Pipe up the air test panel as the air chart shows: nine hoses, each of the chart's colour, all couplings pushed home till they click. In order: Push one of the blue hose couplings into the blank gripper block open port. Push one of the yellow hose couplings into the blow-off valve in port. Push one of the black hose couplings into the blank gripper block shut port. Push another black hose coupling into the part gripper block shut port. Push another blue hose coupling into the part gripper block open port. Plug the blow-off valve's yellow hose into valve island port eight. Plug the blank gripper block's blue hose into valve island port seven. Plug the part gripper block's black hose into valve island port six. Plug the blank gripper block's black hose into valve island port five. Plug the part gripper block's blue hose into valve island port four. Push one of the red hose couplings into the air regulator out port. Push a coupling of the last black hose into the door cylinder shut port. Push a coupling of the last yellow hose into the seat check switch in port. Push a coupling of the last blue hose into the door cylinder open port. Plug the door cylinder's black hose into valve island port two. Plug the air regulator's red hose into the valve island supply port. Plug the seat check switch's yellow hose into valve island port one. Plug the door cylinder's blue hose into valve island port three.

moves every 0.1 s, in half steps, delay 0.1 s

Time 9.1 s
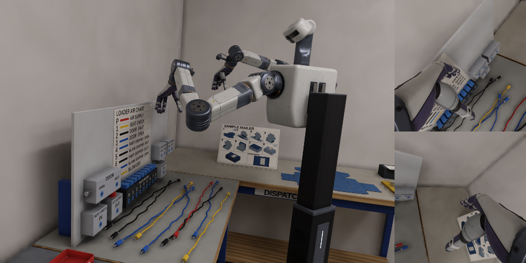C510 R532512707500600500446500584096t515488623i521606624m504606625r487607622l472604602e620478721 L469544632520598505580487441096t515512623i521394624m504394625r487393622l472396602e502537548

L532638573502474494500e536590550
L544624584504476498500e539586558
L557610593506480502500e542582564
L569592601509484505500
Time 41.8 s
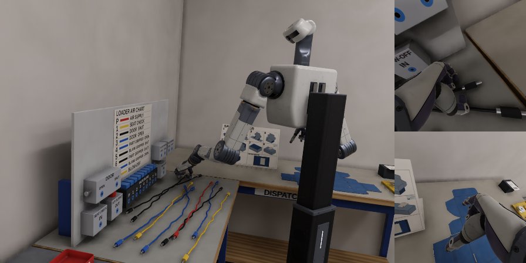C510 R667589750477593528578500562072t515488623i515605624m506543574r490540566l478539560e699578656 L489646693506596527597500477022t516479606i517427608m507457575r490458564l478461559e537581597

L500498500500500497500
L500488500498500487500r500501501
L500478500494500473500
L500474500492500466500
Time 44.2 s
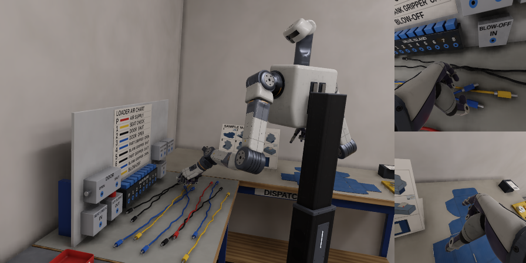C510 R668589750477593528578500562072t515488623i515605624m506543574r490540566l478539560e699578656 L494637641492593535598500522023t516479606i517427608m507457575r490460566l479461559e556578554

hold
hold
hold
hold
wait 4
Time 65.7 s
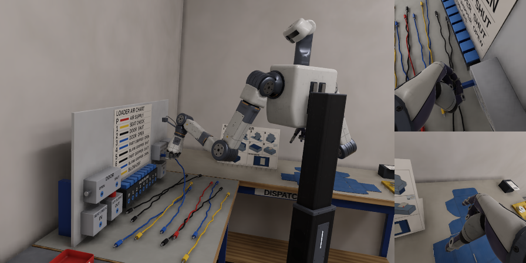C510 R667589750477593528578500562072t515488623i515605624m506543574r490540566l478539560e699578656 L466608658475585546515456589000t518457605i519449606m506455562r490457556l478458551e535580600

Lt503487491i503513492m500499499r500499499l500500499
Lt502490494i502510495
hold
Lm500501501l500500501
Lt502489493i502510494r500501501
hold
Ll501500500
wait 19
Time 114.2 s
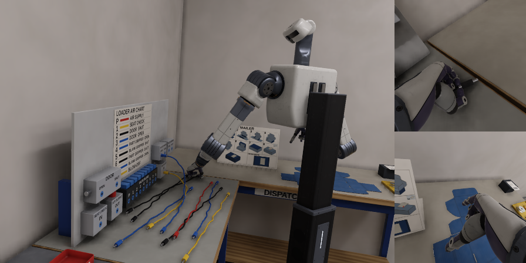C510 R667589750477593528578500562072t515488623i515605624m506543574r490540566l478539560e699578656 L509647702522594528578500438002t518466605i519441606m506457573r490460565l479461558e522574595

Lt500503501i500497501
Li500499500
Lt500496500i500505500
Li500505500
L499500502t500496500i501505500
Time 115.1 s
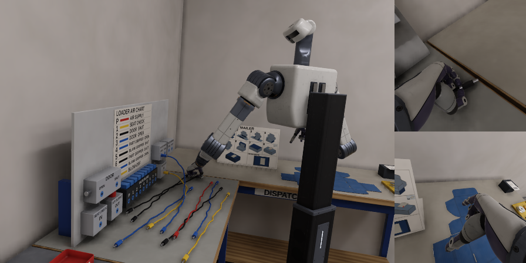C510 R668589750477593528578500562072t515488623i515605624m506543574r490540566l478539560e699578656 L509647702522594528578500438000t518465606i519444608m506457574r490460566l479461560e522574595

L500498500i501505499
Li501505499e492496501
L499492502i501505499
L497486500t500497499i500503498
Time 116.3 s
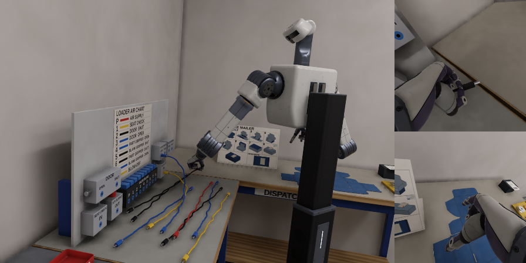C510 R668589750477593528578500562072t515488623i515605624m506543574r490540566l478539560e699578656 L509635702522594528578500438000t518465606i519450608m506457568r490460561l479460555e518572591

Lm500500497r500499497l500499498
Lm500500497l500499498
Lm500499498
Lr499499499l500499499
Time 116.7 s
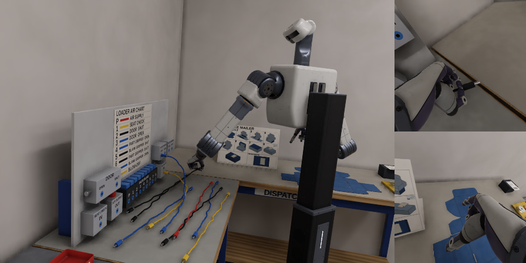C510 R668589750477593528578500562072t515488623i515605624m506543574r490540566l478539560e699578656 L509636702522594528578500438000t518465606i520450608m506457565r490459557l479459552e518572591

Lm500499499
Lr500499499
L500498500r500498499
L498472499500498500500
L498440496500496500500
L489422485500476500500e490492481
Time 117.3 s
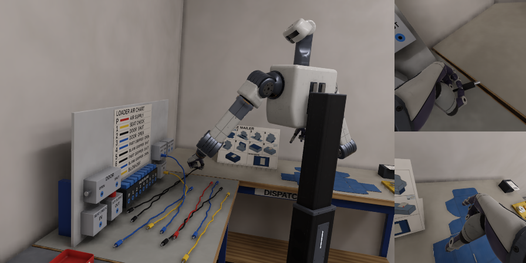C510 R668589750477593528578500562072t515488623i515605624m506543574r490540566l478539560e699578656 L509632702522593528579500438000t518465606i520450608m506455563r490457556l478458551e517571591

L475424470500452500500t501487493i502513491
L471444461500436500500t501484491i503515489
L468464458499430502500t502481489i504517487
L469480457497426500500t502479487i504519484
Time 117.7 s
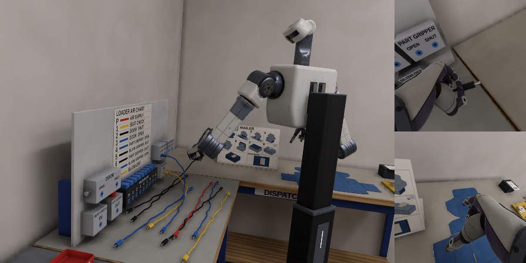C510 R668589750477593528578500562072t515488623i515605624m506543574r490540566l478539560e699578656 L504619696512593534594500467000t518465606i520450608m506455563r490457556l478458551e518572588

L469482457497426500500t503477485i505520482e540524522
L472480456497426500500t503475483i506522480e536520529
L470482458497426500500e535518536
L469482457497426500500e534516543
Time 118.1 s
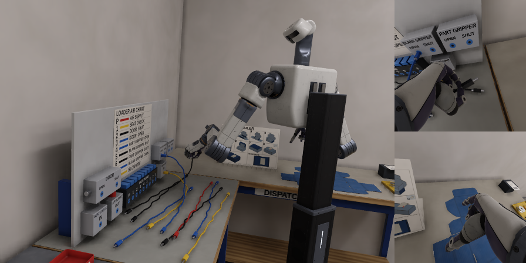C510 R668589750477593528578500562072t515488623i515605624m506543574r490540566l478539560e699578656 L497615687495594534599500516000t518463605i520451607m506455563r490457556l478458551e526577591

L467480455497426500500e528510546
L469480457497426500500e524506551
L469482459498426499500e522502554
L469482459502426504500e519500551
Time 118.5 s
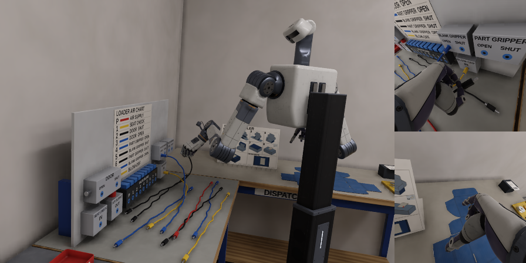C510 R668589750477593528578500562072t515488623i515605624m506543574r490540566l478539560e699578656 L490611678479594527578500562000t518463605i520450607m506455563r490457556l478458551e532579599

L468480461506426511500
L462484461508426518500e535504554
L454486465508428518500e545502567
L453498475500448500500e532490573
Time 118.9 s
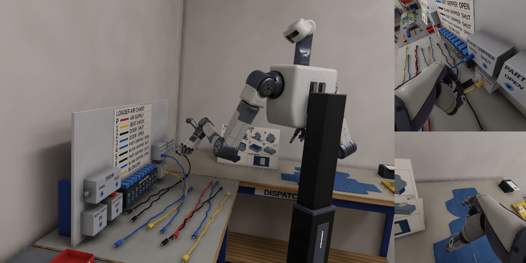C510 R667589750477593528578500562072t515488623i515605624m506543574r490540566l478539560e699578656 L482607670461591517538500592000t518463605i520450607m506455563r490457556l478458551e537580609

L454506492493472478500e506476575
L467510501493490475500t504477484i506522481e492478552
hold
hold
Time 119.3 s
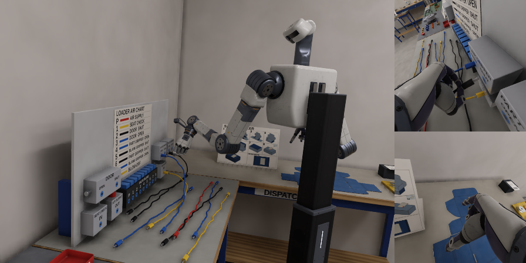C510 R667589750477593528578500562072t515488623i515605624m506543574r490540566l478539560e699578656 L475608668468595507520500598000t518463605i519450607m506455563r490457556l478458551e541576622

Lt503480488i505519485m500499499r500500499l500500499
Lt502484491i504516488m500499498r500499498l500499498
Lt502488494i503512491l500499499
Li503513491r499500500
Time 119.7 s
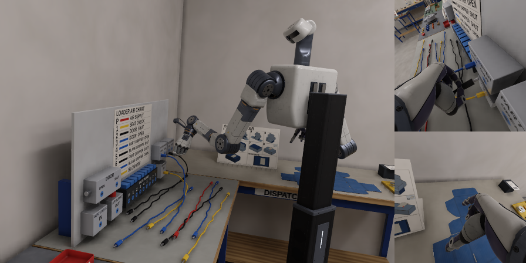C510 R668589750477593528578500562072t515488623i515605624m506543574r490540566l478539560e699578656 L475608668468595507520500598000t517463606i519450608m506454561r490456554l478458550e540576622

Lm500500501r500500501l500501501
hold
Lr500500501
hold
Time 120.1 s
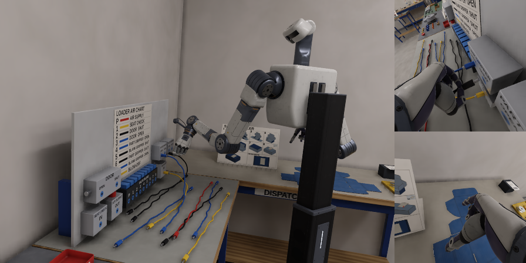C510 R667589750477593528578500562072t515488623i515605624m506543574r490540566l478539560e699578656 L475608668468595507520500598000t517464606i519450608m506454562r490456555l477458550e540576622

Ll501500500
hold
hold
hold
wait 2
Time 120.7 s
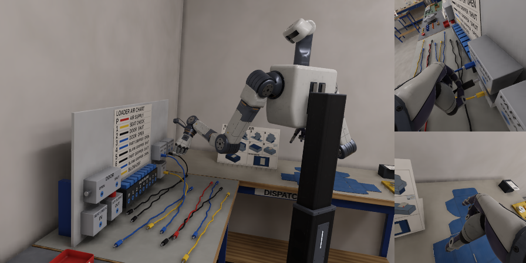C510 R667589750477593528578500562072t515488623i515605624m506543574r490540566l478539560e699578656 L475608668468595507520500598000t517464606i519450608m506454562r490456556l478458551e540576622

hold
hold
hold
Lt502486493i503513490
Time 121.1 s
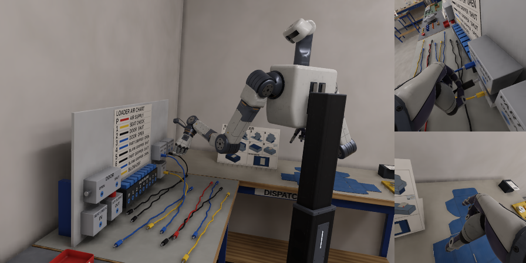C510 R668589750477593528578500562072t515488623i515605624m506543574r490540566l478539560e699578656 L475608668468595507520500598000t517464606i519450608m506454562r490456556l478458551e540576622

Lt502486492i503514489
hold
Lt502487493i503513490
hold
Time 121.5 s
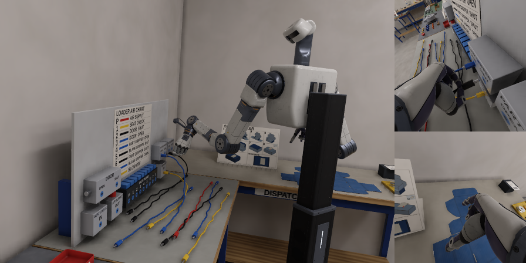C510 R668589750477593528578500562072t515488623i515605624m506543574r490540566l478539560e699578656 L475608668468595507520500598000t518464606i520450608m506454562r490456556l478458551e540576622

Li503513491
hold
hold
hold
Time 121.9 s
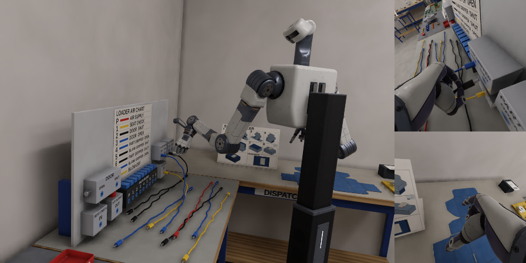C510 R668589750477593528578500562072t515488623i515605624m506543574r490540566l478539560e699578656 L475608668468595507520500598000t517464606i519450608m506454562r490456556l478458551e540576622

hold
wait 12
L498506506
L496510510
L494508510
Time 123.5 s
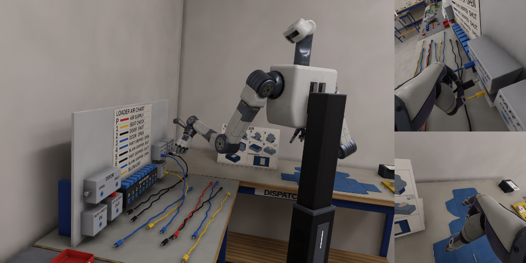C510 R668589750477593528578500562072t515488623i515605624m506543574r490540566l478539560e699578656 L474609668468594507520500598000t517464606i519450608m506454562r490456556l478458551e540576622

L493502505
L492498501
L490498499
L490498502
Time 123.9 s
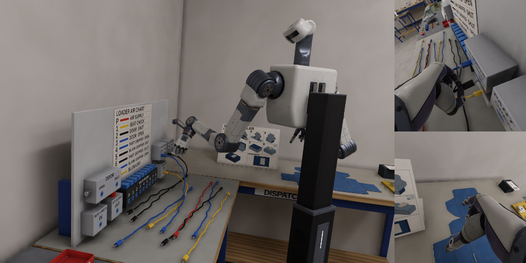C510 R668589750477593528578500562072t515488623i515605624m506543574r490540566l478539560e699578656 L473609669468595506520500598000t517464606i519450608m506454562r490456556l478458551e540575624

L492498503
L493496502
L493494502
L494494500t502486493i503514490
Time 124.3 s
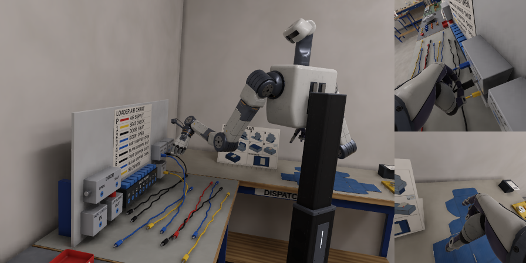C510 R668589750477593528578500562072t515488623i515605624m506543574r490540566l478539560e699578656 L471608670468595507520500598000t517464606i519450608m506454562r490456556l478458551e538574625

Lt502483491i504516488
Lt502481488i504518485
Lt503479486i505520483
Lt503477485i505521481
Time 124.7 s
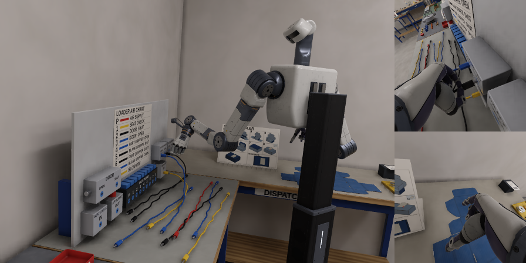C510 R668589750477593528578500562072t515488623i515605624m506543574r490540566l478539560e699578656 L471608670468595507520500598000t517463606i519450608m506454562r490456556l478458551e538574625

Lt504475482i506523478
Li506523479
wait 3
L492496503
L486492504
L479492506
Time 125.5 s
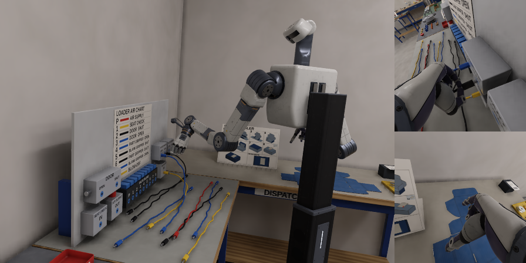C510 R668589750477593528578500562072t515488623i515605624m506543574r490540566l478539560e699578656 L471608670468595506520500598000t517463606i519450608m506454562r490456556l478458551e538574625

L476496506
L475498504
L475500504
hold
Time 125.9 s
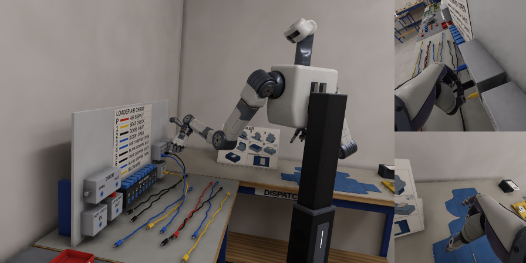C510 R668589750477593528578501562072t515488623i515605624m506543574r490540566l478539560e699578656 L469607670469595506520500598000t517463606i519450608m506454562r490456556l478458551e536573626

L482500503
L492500501
L501500498
L504500498
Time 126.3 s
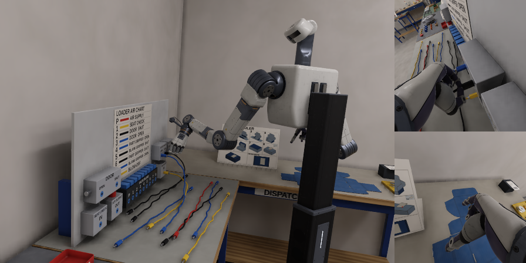C510 R668589750477593528578501562072t515488623i515605624m506543574r490540566l478539560e699578656 L469607670468594507520500598000t517463606i519450608m506454562r490456556l478458551e537573626

hold
Lt504477484i506522480
Lt503480487i505519484r500500499
Lt502485491i504516488m500500499r500499498l500499499
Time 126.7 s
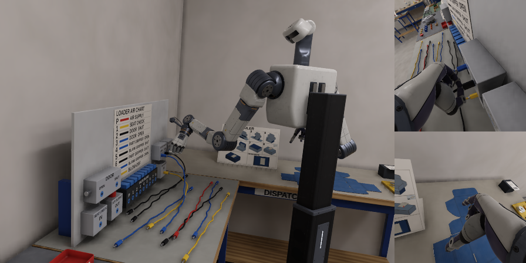C510 R667589750477593528578500562072t515488623i515605624m506543574r490540566l478539560e699578656 L469607670468595507520500598000t517463606i519450608m506454562r490456556l478458551e537573625

Li503515489r500500499
Lt502486492i503514489
Lt502487493i503513490m500500501l500500501
Lr500500501
L502500501l501501501
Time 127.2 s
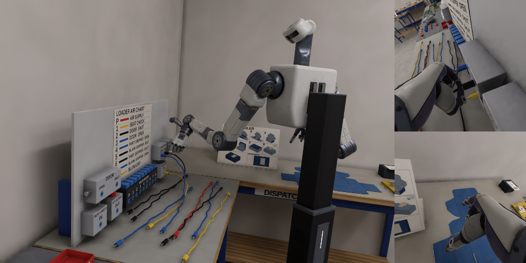C510 R667589750477593528578500562072t515488623i515605624m506543574r490540566l478539560e699578656 L469607670468595507520500598000t517464606i519450608m506454562r490456555l477457550e537573626

Lt502484491i503515488
Lt502487493i503513490
hold
hold
Lt502484491i504515488
Lt502482489i504517486
Lt503480487i505519484
Lt503478485i505521481
Lt504476483i506522479
Lt504475482i506523478
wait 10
Lt504476483i506522479
Li506522480
Lt504475482i506523478
hold
hold
Lt504476483i506522479
Li506522480
Lt503478486i505521482
Lt504476484i506522480
Lt504476483
Lt503480487i505520483r500500499
Lt502483490i504517487m500500499l500499499
Lt503480487i505519484
Lt502483490i504517487
Lt502487493i503513490
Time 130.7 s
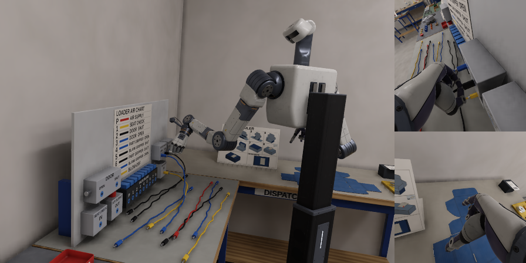C510 R667589750477593528578500562072t515488623i515605624m506543574r490540566l478539560e699578656 L469607670468595507520500598000t517463606i519450608m507454561r490456555l478457550e537573626

Lt502485492i503515489m500500501
Lt502486492i503513489r500500501l500501501
Lt501495496i501501495m500501505r499500503l500500503
Lt500507501i498486499m500501507r500503508l501502507
Lt499513502i497481500m500502510r500502506l501503508
Lt500514502i497481501m500501508
Lt500508501i499491500r500500502
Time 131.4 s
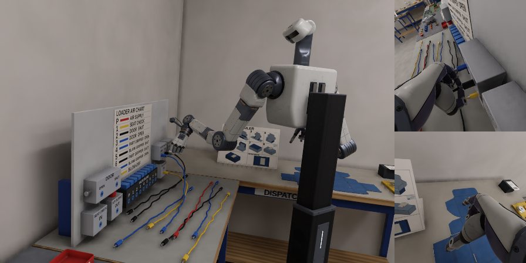C510 R667589750477593528578500562072t515488623i515605624m506543574r490540566l478539560e699578656 L469607670468595507520500598007t517469607i518438607m507456569r490459562l478460556e537573626

Lt500502499i500498500r500500502l501500501
Lr500500502
L500498497r500500502
L501494496
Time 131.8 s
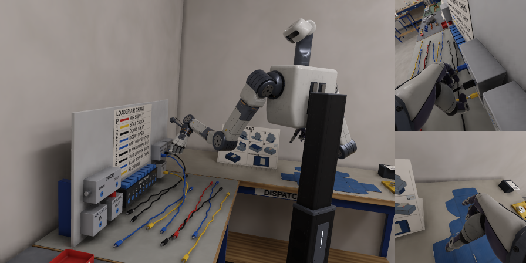C510 R668589750477593528578500562072t515488623i515605624m506543574r490540566l478539560e699578656 L469607670468595507520500598019t517477607i517429608m507456574r490459564l479461559e537573626

L502486491500500503500r500501501
L503480487502500510500r500501501
L509472484504502517500
L516462482504506522500
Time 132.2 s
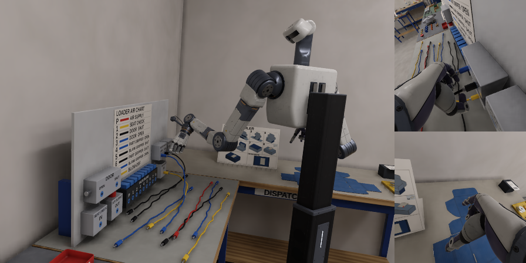C510 R668589750477593528578500562072t515488623i515605624m506543574r490540566l478539560e699578656 L470605669466594507520500598018t517476606i517430608m507456574r490460566l479461559e538575624

L528454487504518520500
L542454494504536511500
L551466515499554502500e510520440
L552488543494566492500e500510457
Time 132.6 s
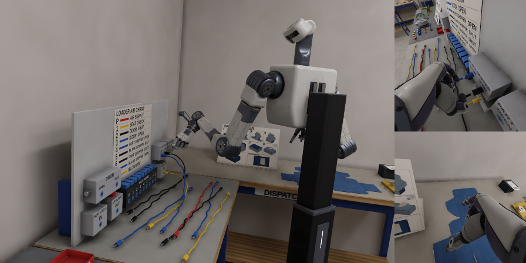C510 R668589750477593528578500562072t515488623i515605624m506543574r490540566l478539560e699578656 L475596667456589515532499595018t517476606i517430608m507456574r490460566l479461559e542580615

L545506569491572486500e493502481
L539516585489574485500e490498496
L535522587489574491500e486498495
L533530577494574495500e485500481
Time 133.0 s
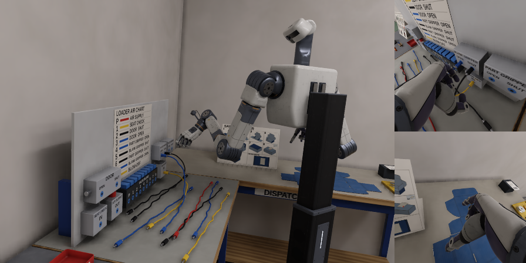C510 R668589750477593528578500562072t515488623i515605624m506543574r490540566l478539560e699578656 L485596679473592528572500569018t517476606i517430608m507456574r490460566l479461559e541581609

L527546561497574497500e482502460
L514564539498572499500e476500442
L503582524498574499500e469498430
L497592513498574499500e461492426
